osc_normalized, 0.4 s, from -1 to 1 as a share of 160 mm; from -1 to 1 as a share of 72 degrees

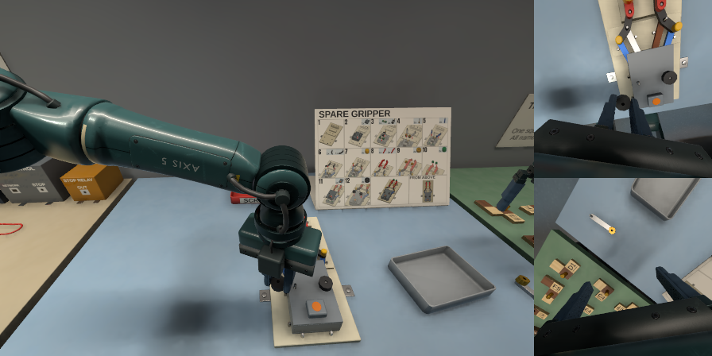R 425 -598 132, 0 0 -100, 57 82 0, 110. L 331 -36 96, 0 -1 -100, -41 -91 1, 23. Base. Camera 118 -5 443, 84 -5 -54, -6 -100 0

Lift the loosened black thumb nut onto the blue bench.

[0.000, 0.000, 0.000, 0.000, 0.000, 0.000, -1.00, -0.126, 0.278, -0.010, -0.002, 0.003, -0.655, 1.00, 0.000, 0.000, 0.000]
